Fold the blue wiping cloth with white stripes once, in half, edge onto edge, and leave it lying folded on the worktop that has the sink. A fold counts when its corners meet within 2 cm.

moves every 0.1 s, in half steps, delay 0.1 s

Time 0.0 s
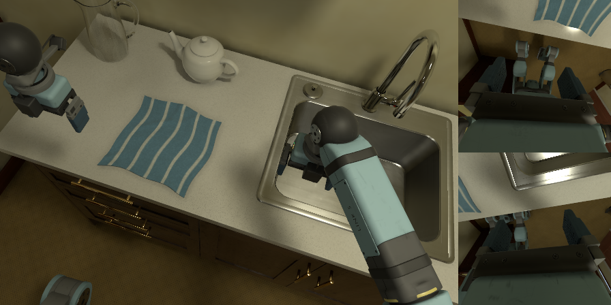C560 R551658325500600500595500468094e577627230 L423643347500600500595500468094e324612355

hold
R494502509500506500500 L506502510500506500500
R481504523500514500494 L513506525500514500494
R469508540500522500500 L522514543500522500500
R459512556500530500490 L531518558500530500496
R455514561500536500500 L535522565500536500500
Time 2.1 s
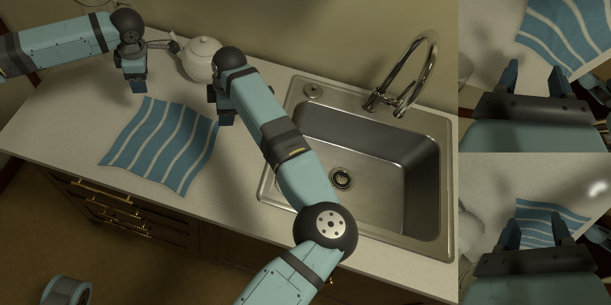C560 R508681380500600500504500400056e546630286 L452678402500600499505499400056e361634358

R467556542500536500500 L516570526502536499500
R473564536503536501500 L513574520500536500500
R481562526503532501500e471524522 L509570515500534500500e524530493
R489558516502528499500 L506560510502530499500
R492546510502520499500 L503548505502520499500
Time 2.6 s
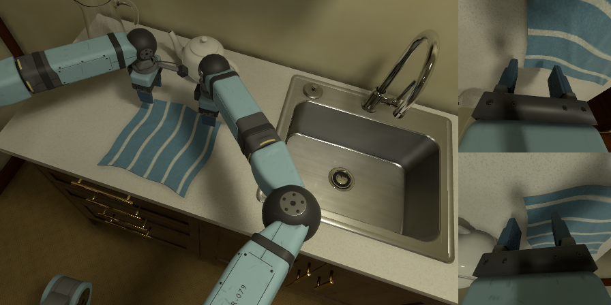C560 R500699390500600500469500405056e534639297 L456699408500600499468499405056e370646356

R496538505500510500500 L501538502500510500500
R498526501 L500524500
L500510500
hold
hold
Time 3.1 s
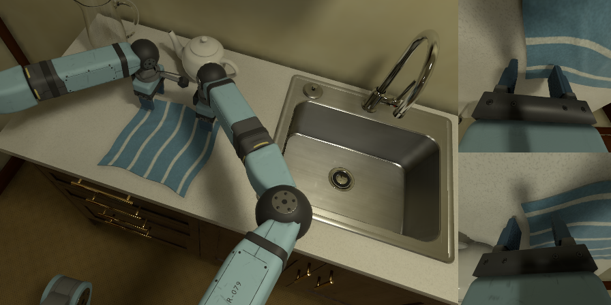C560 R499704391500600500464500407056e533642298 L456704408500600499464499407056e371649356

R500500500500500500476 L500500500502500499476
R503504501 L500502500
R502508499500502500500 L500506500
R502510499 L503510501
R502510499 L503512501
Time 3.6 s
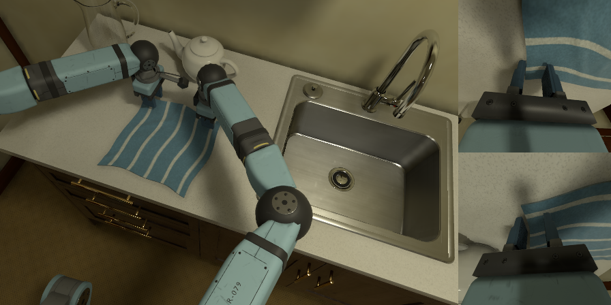C560 R500706391500600500464500407032e533643298 L456706408500600500464500407032e371650356

R502510499 L502510499
R502510499 L502510499
R500510500 L500510500
R501510502 L500512500
R500510500 L499512498
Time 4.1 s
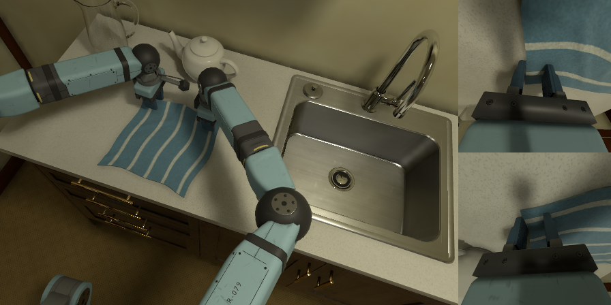C560 R500709390500600500464500407032e533644298 L456709408500600500464500407032e372652355

R500510500 L499510498
R500500500 L500500500
hold
hold
hold
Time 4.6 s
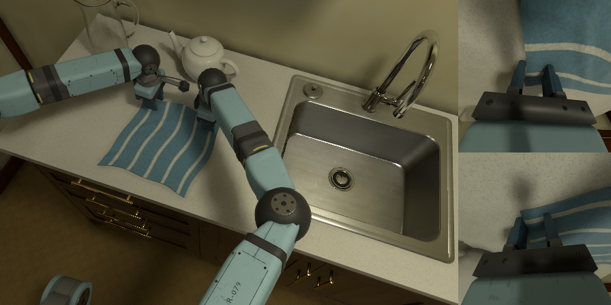C560 R500709390500600500464500407032e533644298 L456709408500600500464500407032e372652355

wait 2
R500504500 L500506500
R500508500500500500494 L499508498500500500494
R498508497 L500506496
R498506492500500500490 L499508494501500502490
R498506492500500500490 L498508492
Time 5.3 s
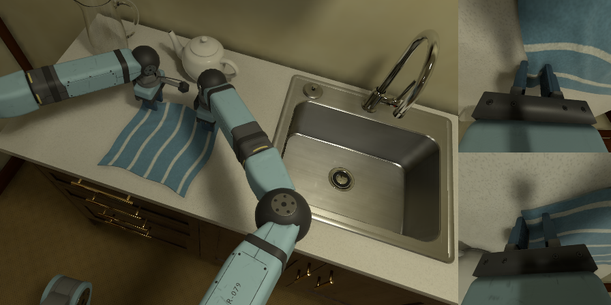C560 R500709389500600500464500407022e534644297 L456709407500600501464501407020e371652355

R498508492500500500490 L498506492500500500490
R498506492 L496506493500500500490
R498506492498500501494 L495508496500500500494
R499506494498500501494 L497508495500500500494
L498508497498500501494
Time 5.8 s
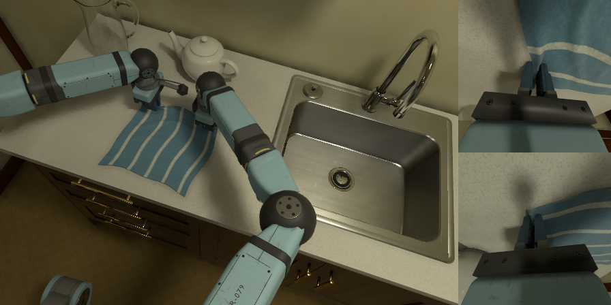C560 R499709388500600500464500407006e535644296 L455709405500600501464501407008e368652356

R499508498
L500508500
L500508500500500500500
R500508500500500500490
hold
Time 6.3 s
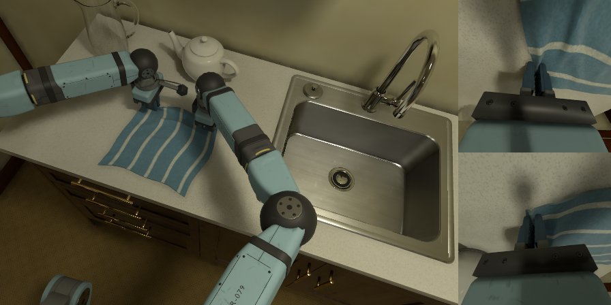C560 R499709387500600501464501407005e536644296 L455709405500600501464501407007e368652356

hold
R499488494499500498500 L496488493
R494466487502498496500 L492466484504500500500
R489446474511498495500 L485446472514500496500
R482436459521500492500 L479436454521500492500e426454517
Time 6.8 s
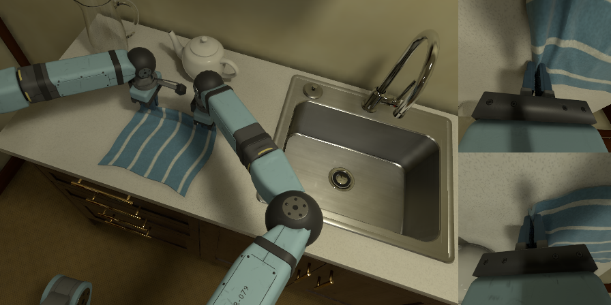C560 R497702384502600504464505407004e539639293 L453702401502600505464506407006e361648358

R476442446525500491500 L473444441523500491490
R473460437524500493500 L470462432523500491500
R471482431523500491500 L468480428523500491500
R468496428523500491500 L466492425523500491500
R468508428524500490500 L467506424524500490500
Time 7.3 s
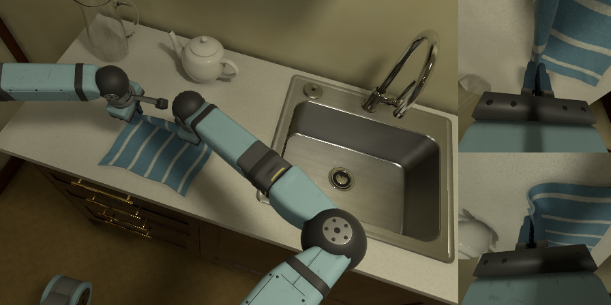C560 R491693369510596526466527410004e550631283 L446693384510596526465528410005e344641361

R469520427524500490500 L467516424524500490500e455496499
R471530431523500491500 L467528427524500493500e467502499
R472534435523500491500 L470534432524500493500e474510500
R475534445519500493500e506512494 L474536443519500493500e483516499
R479530454513500494500e503514498 L481532453513500494500
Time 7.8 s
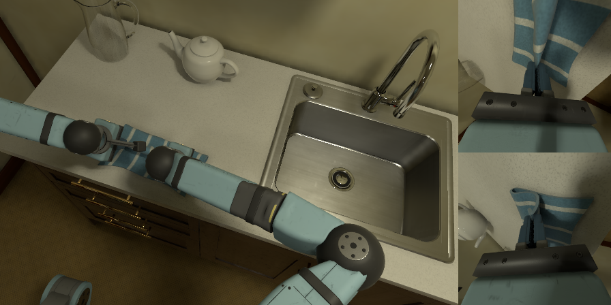C560 R482700348519586548469551420004e556632277 L437700363518586548469552420005e332642360

R485522467e501514502 L485526467
R491518477502500499500e501510502 L489520479
R495510489 L495510489
hold
hold
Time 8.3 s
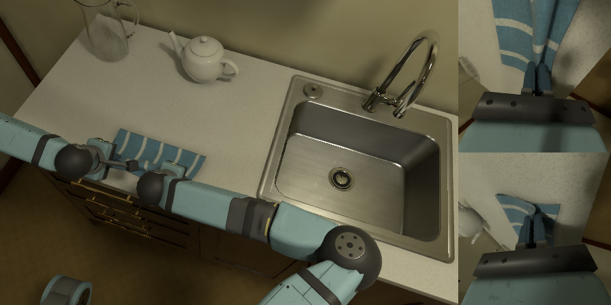C560 R479704342520584550470554421004e556634277 L434704357519584550470554421005e331645360

hold
R500498500500500500530 L500500500500500500529
hold
hold
hold
L500498500
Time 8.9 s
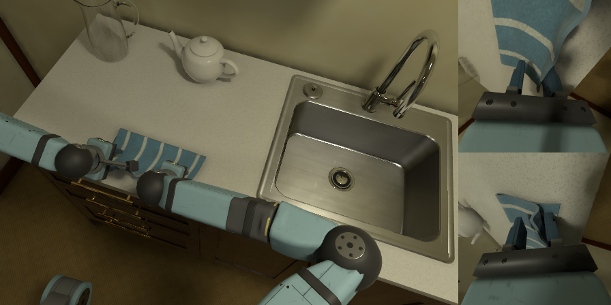C560 R479704342520584550470554421034e556634277 L434704357519584550469554421034e331645360

R499496498 L499494498
R497488495 L497488495
R495476489 L494478487
R494466483498500501516 L494466483498500501516
R493450481485500507500 L494448483487500506500
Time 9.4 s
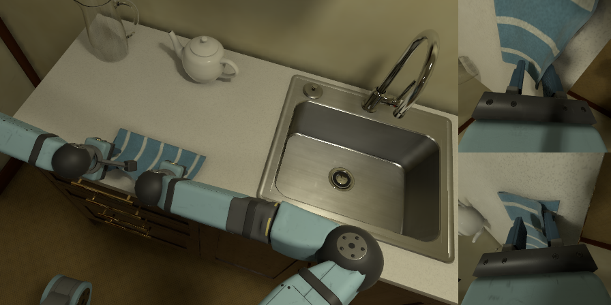C560 R479701341520584550470554421034e556633276 L433702356519584550469554421034e330643360

R494434483471500511538 L493434481471500511538
R495422484466500514500 L494424483466500514500
R494420487466500514523e500456488 L496418486466500514528
R496426490465500512500 L498424489465500512500
R497436495463500513500 L499436494463500513500
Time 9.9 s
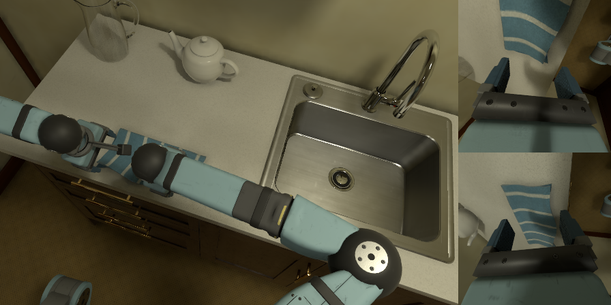C560 R477681336510596526466527410094e557621273 L432681351510596526465527410094e329633360

R497452499464500515500 L499454498464500515500
R500470500468500513500 L500472500468500513500e516488499
R502486499481500507500 L500486500481500507500e507496500
Le504498500
hold
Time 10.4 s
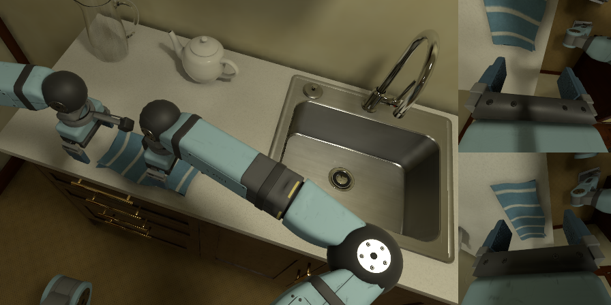C560 R477671335500600500465500406094e556620274 L431671350500600500464500407094e332630360

R500500500500500500500
hold
hold
hold
hold
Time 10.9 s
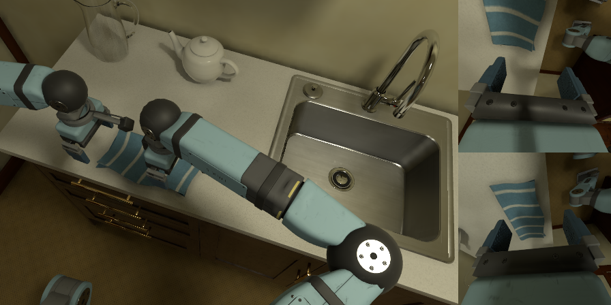C560 R477671335500600500465500406094e556620274 L431671350500600500464500407094e332630360

hold
hold
hold
hold
hold
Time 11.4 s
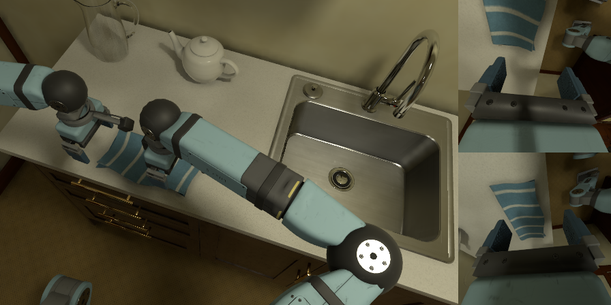C560 R477671335500600500465500406094e556620274 L431671350500600500464500407094e332630360

done
